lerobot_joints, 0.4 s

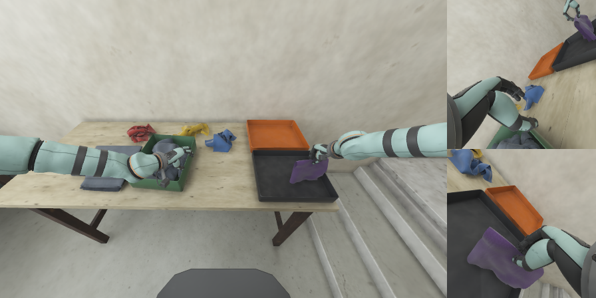R joints 104 74 -135 95 68 -20 73, 538 -387 942, -2 0 -100, 100 0 -2, 1, tips 13 32 103, 18 46 105, 3 46 105. L joints 89 67 -113 113 -15 -31 130, 521 151 962, 35 -25 -90, -74 52 -43, 48, tips 13 -9 104, 17 -70 105, 4 -70 105. Torso joints 294. Base. Head 0 40. Camera 115 -1 1429, 71 0 -70, 0 -100 0
{"right_j1.pos": 103.8, "right_j2.pos": 74.3, "right_j3.pos": -134.6, "right_j4.pos": 95.0, "right_j5.pos": 67.7, "right_j6.pos": -19.8, "right_j7.pos": 72.6, "right_grip.pos": 2, "right_thumb_x.pos": 13.1, "right_thumb_y.pos": 32.2, "right_thumb_z.pos": 103.3, "right_index_x.pos": 17.7, "right_index_y.pos": 46.1, "right_index_z.pos": 104.7, "right_middle_x.pos": 3.4, "right_middle_y.pos": 46.4, "right_middle_z.pos": 104.6, "left_j1.pos": 88.8, "left_j2.pos": 66.7, "left_j3.pos": -113.0, "left_j4.pos": 113.1, "left_j5.pos": -14.6, "left_j6.pos": -31.3, "left_j7.pos": 130.4, "left_grip.pos": 60, "left_thumb_x.pos": 12.7, "left_thumb_y.pos": -9.0, "left_thumb_z.pos": 104.3, "left_index_x.pos": 17.4, "left_index_y.pos": -69.6, "left_index_z.pos": 105.0, "left_middle_x.pos": 3.6, "left_middle_y.pos": -69.8, "left_middle_z.pos": 105.4, "t1.pos": 293.7, "forward.pos": 0.0, "left.pos": 0.0, "turn_left.pos": 0.0, "pan.pos": 0.0, "tilt.pos": 40.0}

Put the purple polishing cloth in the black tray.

{"right_j1.pos": 97.7, "right_j2.pos": 72.2, "right_j3.pos": -128.8, "right_j4.pos": 90.2, "right_j5.pos": 69.8, "right_j6.pos": -19.9, "right_j7.pos": 69.2, "right_grip.pos": 1, "right_thumb_x.pos": 14.1, "right_thumb_y.pos": 41.2, "right_thumb_z.pos": 100.2, "right_index_x.pos": 16.9, "right_index_y.pos": 39.8, "right_index_z.pos": 102.7, "right_middle_x.pos": 3.6, "right_middle_y.pos": 44.3, "right_middle_z.pos": 103.4, "left_j1.pos": 88.9, "left_j2.pos": 66.7, "left_j3.pos": -113.0, "left_j4.pos": 113.1, "left_j5.pos": -14.5, "left_j6.pos": -31.3, "left_j7.pos": 130.4, "left_grip.pos": 60, "left_thumb_x.pos": 12.8, "left_thumb_y.pos": -8.8, "left_thumb_z.pos": 104.3, "left_index_x.pos": 17.4, "left_index_y.pos": -69.8, "left_index_z.pos": 105.1, "left_middle_x.pos": 3.7, "left_middle_y.pos": -69.8, "left_middle_z.pos": 105.4, "t1.pos": 293.7, "forward.pos": -0.1, "left.pos": 0.0, "turn_left.pos": 0.0, "pan.pos": 0.0, "tilt.pos": 40.0}
